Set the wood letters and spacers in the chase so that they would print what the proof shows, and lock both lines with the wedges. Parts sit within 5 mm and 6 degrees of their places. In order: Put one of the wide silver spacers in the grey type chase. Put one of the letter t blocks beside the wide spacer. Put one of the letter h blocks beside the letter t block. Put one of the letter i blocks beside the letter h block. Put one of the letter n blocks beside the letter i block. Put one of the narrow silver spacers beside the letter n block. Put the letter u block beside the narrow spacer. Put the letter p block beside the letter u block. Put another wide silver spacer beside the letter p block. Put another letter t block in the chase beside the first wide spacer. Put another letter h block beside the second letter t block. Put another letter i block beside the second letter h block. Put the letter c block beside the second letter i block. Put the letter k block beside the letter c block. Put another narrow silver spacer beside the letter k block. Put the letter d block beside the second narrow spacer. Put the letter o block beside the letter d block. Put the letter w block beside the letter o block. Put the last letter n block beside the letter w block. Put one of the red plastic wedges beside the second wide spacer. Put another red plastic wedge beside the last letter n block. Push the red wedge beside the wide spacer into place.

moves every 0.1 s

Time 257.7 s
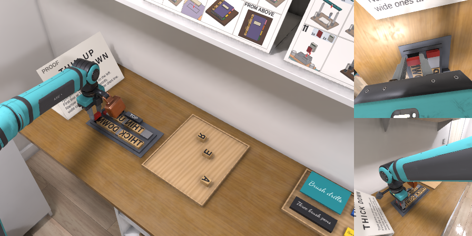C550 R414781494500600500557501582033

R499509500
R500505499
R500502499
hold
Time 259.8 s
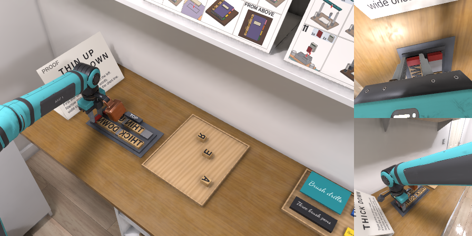C550 R414785493500600500557500582033

R500502499
R500502499
R500500499500501500500
hold
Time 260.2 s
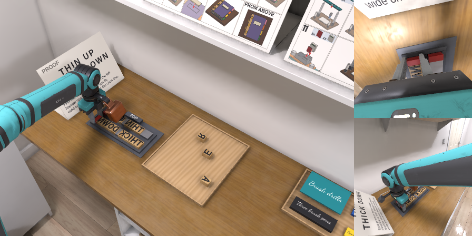C550 R414786493500600500557500582033

hold
hold
R499500499
R499501499
R499502499
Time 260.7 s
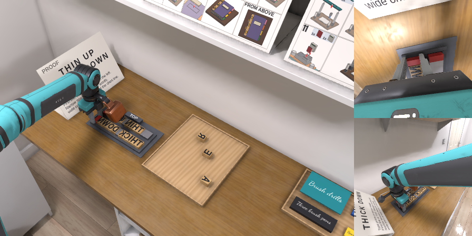C550 R414786493500600500557500582033

R500503499
R500505499
R500507499
R500508499
R501509498
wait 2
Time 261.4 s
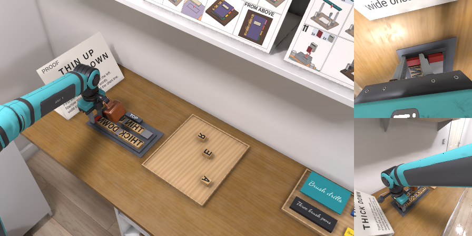C550 R414786494500600500557500582033

R500506499
R500504499
R500501499
R500499498
R500497499
R500495499
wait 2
R500497499
R500499499500500500514
R500499499500500500508
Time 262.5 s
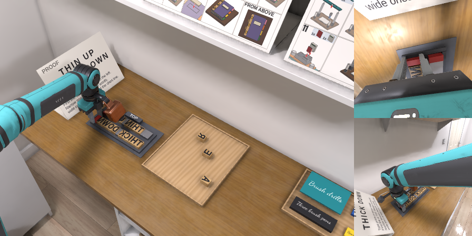C550 R414786494500600500557500582036

hold
hold
hold
hold
R500496499
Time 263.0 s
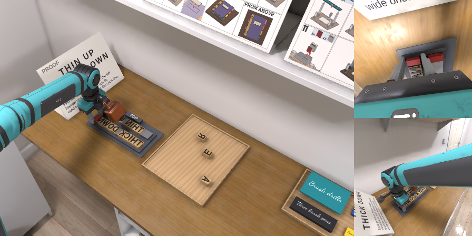C550 R414786494500600500557500582041

R500492498
R500487499
R501484501
R506485507
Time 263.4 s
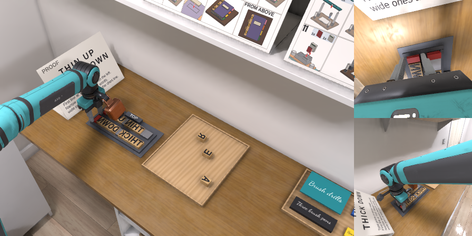C550 R414782494500600500557500582041

R511488513
R515493517
R515497518
R513501516
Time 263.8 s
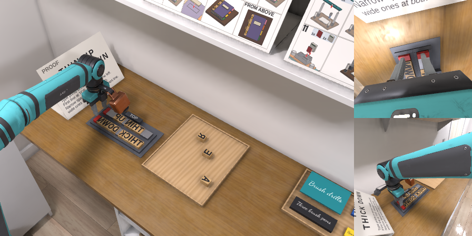C550 R419779500500600500557500582041

R511503513
R507504508
R504505505
R502503502
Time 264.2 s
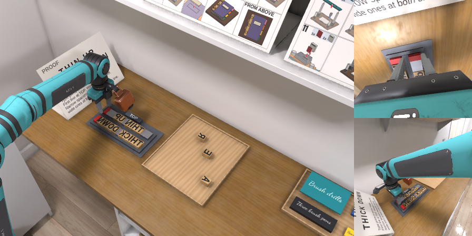C550 R422781504500600500557500582041

hold
hold
hold
R500500500
R500502500
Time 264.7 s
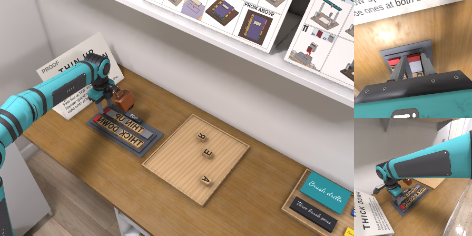C550 R423782504500600500557500582041

R500504499
R500505499
R501506499
R501506499
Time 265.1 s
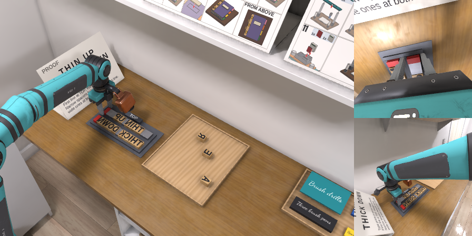C550 R423785504500600500557500582041

R500505499
R500503499
hold
hold
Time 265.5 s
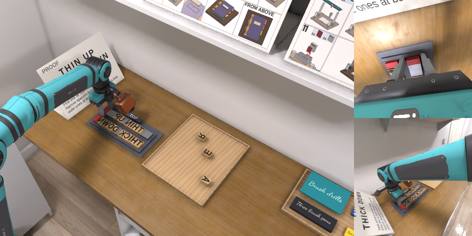C550 R423786504500600500557500582041

hold
R499499499500500500460
hold
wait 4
R499499500
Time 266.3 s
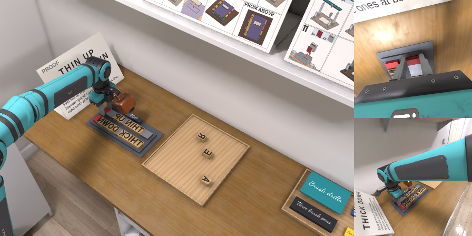C550 R423786504500600500557500582033

R498499500
R498500500500501500500
R499502500
R499504499
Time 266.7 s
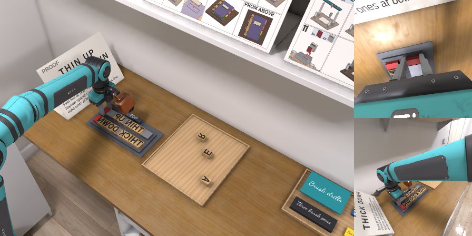C550 R423786505500600500558500581033

R499505499
R500507499
R500509499
R500510499
R500511499
hold
R500512499
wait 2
R500508499
R499505499
R499502499
R499499499
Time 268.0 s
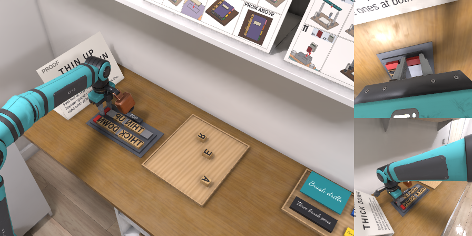C550 R422786505500600500558500581033

R499497499
R500495499
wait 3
R500497499
R500502499500500500514
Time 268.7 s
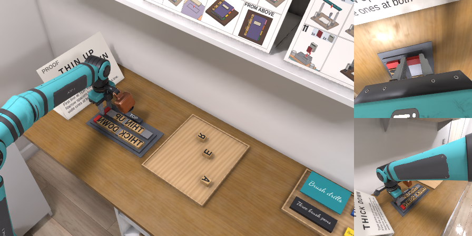C550 R422785505500600500558500581033

R500504499500500500508
hold
hold
hold
hold
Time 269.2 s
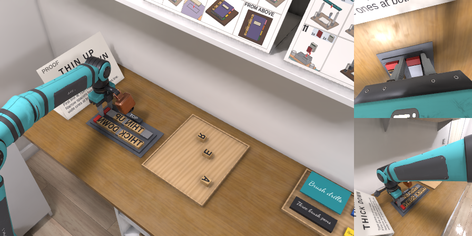C550 R422786505500600500558500581041

R500494499
R500487499500500500505
R499479499
R499474498500500500515
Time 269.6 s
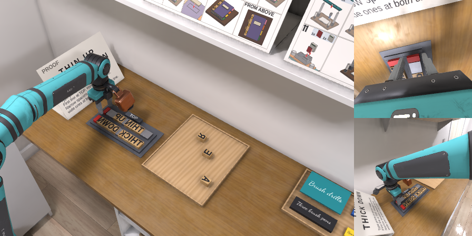C550 R422781505500600500558500581056

R497468494
R495464489500500500514
R492463484
R491465480500500500512
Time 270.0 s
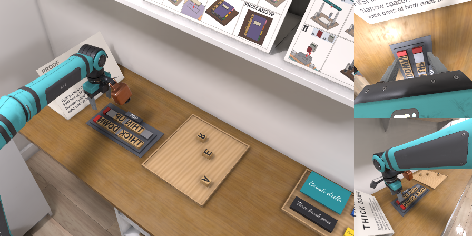C550 R420769501500600500558500581083

R489469476
R487471473500500500510
R485473472
R485475471500500500508
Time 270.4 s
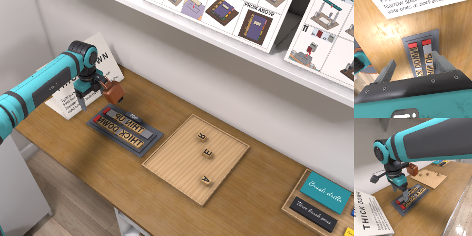C550 R416758491500600500558500581103

R485478469
R485481468500499501505
R486485471
R488488475500500500500
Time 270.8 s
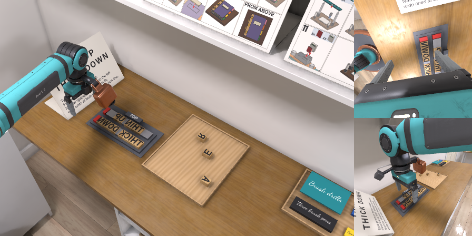C550 R411751479500600500558500582108

R491492481
R493494485
hold
R498498496
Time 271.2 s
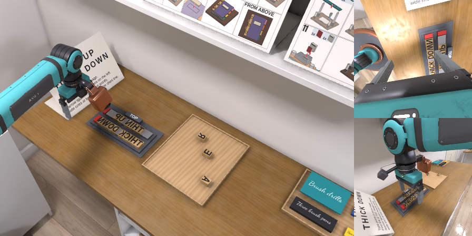C550 R408750475500600500558500581108

hold
hold
hold
hold
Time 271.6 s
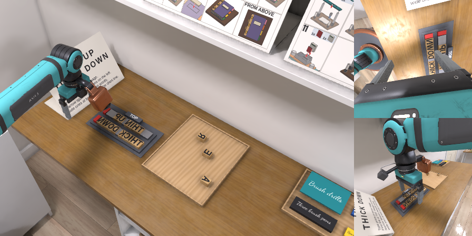C550 R408750475500600500558500581108

hold
hold
hold
hold
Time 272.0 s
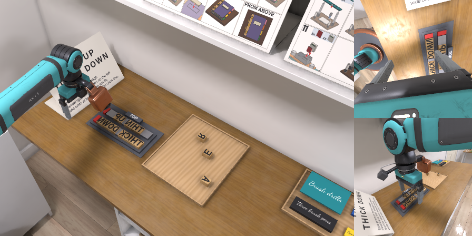C550 R408750475500600500558500581108

done
